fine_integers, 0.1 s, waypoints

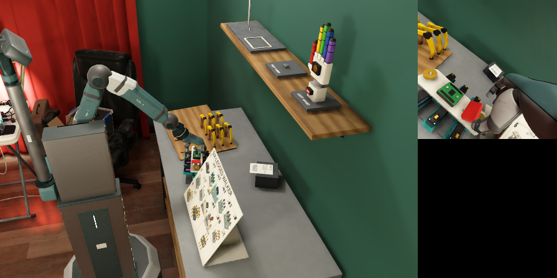R -27 -512 164, 2 -1 -100, -23 -97 0, 38, tips 15 10 124, 15 83 125, 6 44 74. Base. Camera -1399 -199 1258, 79 -22 -58, -26 -96 0
-2677,-51193,16387,31181,-3612,368,3811,1505,1046,12416,1484,8342,12507,599,4373,7379,0,0,0

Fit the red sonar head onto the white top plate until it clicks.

-2680,-51103,16044,31291,-3409,263,3852,1507,1016,12417,1487,8361,12507,572,4383,7291,18,-1,0
